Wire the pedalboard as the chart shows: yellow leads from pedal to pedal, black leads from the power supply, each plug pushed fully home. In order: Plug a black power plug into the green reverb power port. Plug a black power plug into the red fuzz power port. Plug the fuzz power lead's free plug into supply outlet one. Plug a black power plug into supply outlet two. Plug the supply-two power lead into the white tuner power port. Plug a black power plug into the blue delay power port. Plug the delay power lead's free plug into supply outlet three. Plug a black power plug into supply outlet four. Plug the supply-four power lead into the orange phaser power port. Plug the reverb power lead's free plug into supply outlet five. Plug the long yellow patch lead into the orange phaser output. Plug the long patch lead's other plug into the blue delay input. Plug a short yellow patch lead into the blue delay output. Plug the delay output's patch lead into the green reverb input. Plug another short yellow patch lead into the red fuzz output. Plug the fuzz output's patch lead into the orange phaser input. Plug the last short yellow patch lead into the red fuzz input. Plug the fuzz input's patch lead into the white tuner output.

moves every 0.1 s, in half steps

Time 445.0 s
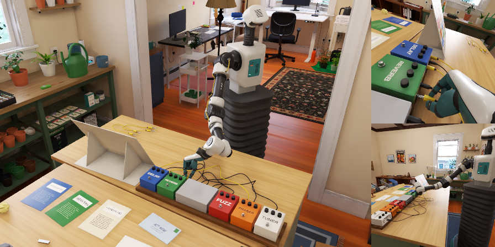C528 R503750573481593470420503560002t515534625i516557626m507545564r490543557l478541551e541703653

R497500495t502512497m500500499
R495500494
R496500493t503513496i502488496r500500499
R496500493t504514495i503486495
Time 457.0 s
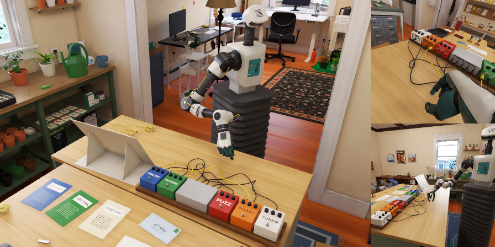C528 R563741605537593492478500402010t516529625i515564626m507544574r490540566l479539560e508712701

R525508514500476500500
R518506510500484500500
R513504504500490500500
hold
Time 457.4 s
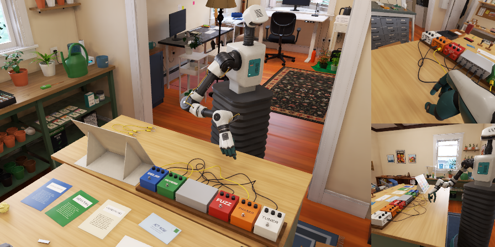C528 R566742607537593496489500401010t516529625i515564626m507544574r490540566l479539560e507711701

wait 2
R502502501
hold
B499499499
B495496497
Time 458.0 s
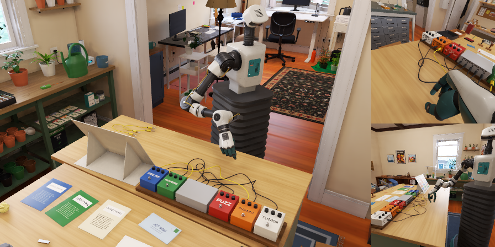C528 R566742607537593496489500401010t516529625i515564626m507544574r490540566l479539560e507711701

B490492494
B485488490
B479484487
B474480484
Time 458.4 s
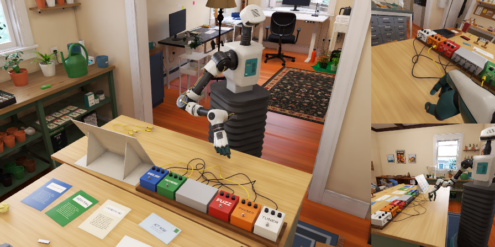C528 R557742611537593495486500401010t516529625i515564626m507544574r490540566l479539560e499711706

B470477481
B468475479
B465474477
B463472476
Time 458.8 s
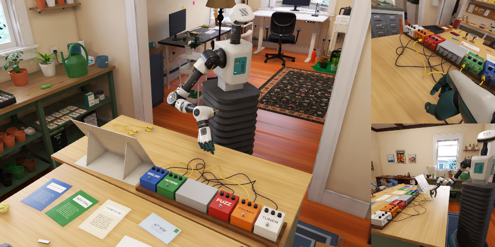C528 R535742621537593493480500402010t516529625i515564626m507544574r490540566l479539560e484711719

B462471476
B463471477
B463472477
B466474478
